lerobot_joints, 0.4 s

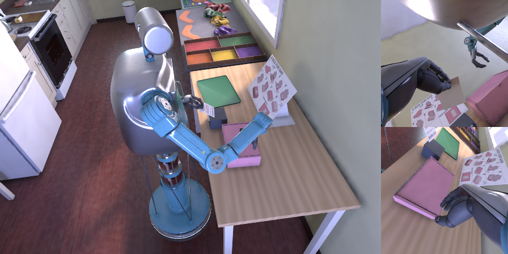R joints 38 21 -35 86 52 -88 -42, 462 -145 175, -6 -23 -97, 25 94 -24, 27, tips 15 26 125, 21 67 125, 4 67 125. L joints -50 16 0 111 -18 45 25, 235 184 190, 79 -41 -47, -41 21 -88, 0, tips 15 -44 124, 21 -53 125, 5 -55 125. Torso joints 459. Base. Camera 133 -968 1166, 2 72 -70, 99 -11 -9
{"right_j1.pos": 37.5, "right_j2.pos": 20.7, "right_j3.pos": -34.5, "right_j4.pos": 86.1, "right_j5.pos": 51.6, "right_j6.pos": -88.0, "right_j7.pos": -41.9, "right_grip.pos": 28, "right_thumb_x.pos": 15.0, "right_thumb_y.pos": 25.7, "right_thumb_z.pos": 124.7, "right_index_x.pos": 20.7, "right_index_y.pos": 67.4, "right_index_z.pos": 125.1, "right_middle_x.pos": 4.1, "right_middle_y.pos": 67.0, "right_middle_z.pos": 125.1, "left_j1.pos": -49.6, "left_j2.pos": 15.6, "left_j3.pos": -0.5, "left_j4.pos": 111.2, "left_j5.pos": -18.4, "left_j6.pos": 44.7, "left_j7.pos": 25.0, "left_grip.pos": 0, "left_thumb_x.pos": 15.2, "left_thumb_y.pos": -43.5, "left_thumb_z.pos": 123.7, "left_index_x.pos": 21.4, "left_index_y.pos": -53.4, "left_index_z.pos": 125.4, "left_middle_x.pos": 4.7, "left_middle_y.pos": -55.2, "left_middle_z.pos": 124.5, "t1.pos": 459.4, "forward.pos": 0.0, "left.pos": 0.0, "turn_left.pos": 0.0}

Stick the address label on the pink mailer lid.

{"right_j1.pos": 37.6, "right_j2.pos": 20.6, "right_j3.pos": -34.5, "right_j4.pos": 86.1, "right_j5.pos": 51.6, "right_j6.pos": -88.1, "right_j7.pos": -41.8, "right_grip.pos": 28, "right_thumb_x.pos": 15.2, "right_thumb_y.pos": 25.7, "right_thumb_z.pos": 124.8, "right_index_x.pos": 20.7, "right_index_y.pos": 67.2, "right_index_z.pos": 126.0, "right_middle_x.pos": 4.1, "right_middle_y.pos": 66.8, "right_middle_z.pos": 125.0, "left_j1.pos": -32.5, "left_j2.pos": 9.7, "left_j3.pos": -13.0, "left_j4.pos": 107.4, "left_j5.pos": -27.0, "left_j6.pos": 31.0, "left_j7.pos": 26.3, "left_grip.pos": 0, "left_thumb_x.pos": 16.3, "left_thumb_y.pos": -57.4, "left_thumb_z.pos": 117.8, "left_index_x.pos": 20.3, "left_index_y.pos": -42.7, "left_index_z.pos": 121.0, "left_middle_x.pos": 4.8, "left_middle_y.pos": -50.5, "left_middle_z.pos": 122.3, "t1.pos": 458.8, "forward.pos": 0.0, "left.pos": 0.0, "turn_left.pos": 0.0}
